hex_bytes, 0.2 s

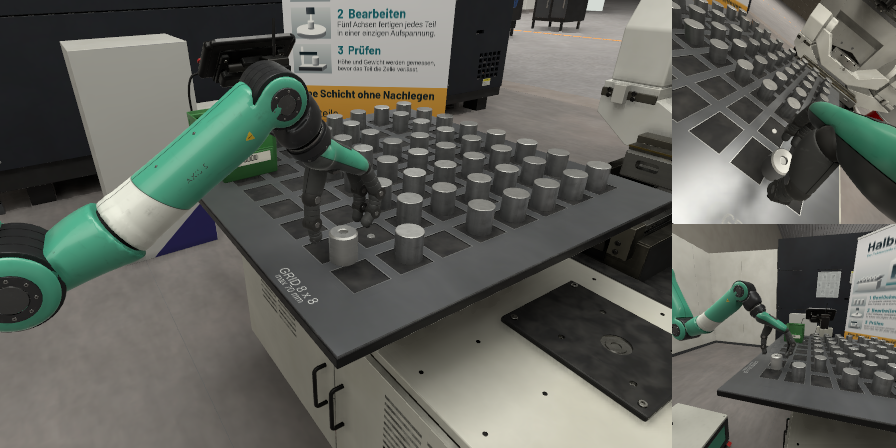R 0 367 678, -1 100 0, 77 1 64, 77, tips 22 9 153, 30 107 155, 6 106 154. Camera 439, -1 48 88, 100 2 0

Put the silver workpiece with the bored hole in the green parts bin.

7FF8049138008008006918018148008007E88008017DF800
